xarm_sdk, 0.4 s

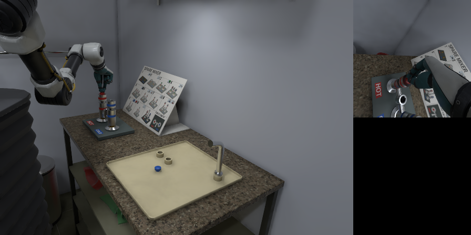R 626 -216 186, 1 0 -100, 99 -12 1, 0, tips 15 45 124, 23 52 125, 6 52 125, -10 42 56, -22 42 51. Base. Camera -580 -523 512, 93 -6 -36, -4 -100 5
arm.set_servo_cartesian([626.0, -215.9, 186.4, 179.5, -0.1, 83.2])
arm.set_gripper_position(0)
arm.move_thumb(15.0, 44.7, 124.0)
arm.move_index(23.4, 52.0, 125.1)
arm.move_middle(6.0, 51.8, 124.7)
arm.move_ring(-9.7, 41.6, 56.1)
arm.move_little(-22.0, 41.9, 50.9)
base.move(0.0, 0.0, 0.0)

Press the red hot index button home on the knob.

arm.set_servo_cartesian([624.7, -218.2, 196.2, 180.0, -0.2, 83.2])
arm.move_thumb(16.0, 53.4, 121.0)
arm.move_index(22.9, 47.1, 123.7)
arm.move_middle(5.4, 47.5, 122.7)
arm.move_ring(-10.7, 43.0, 55.9)
arm.move_little(-21.6, 41.7, 51.1)
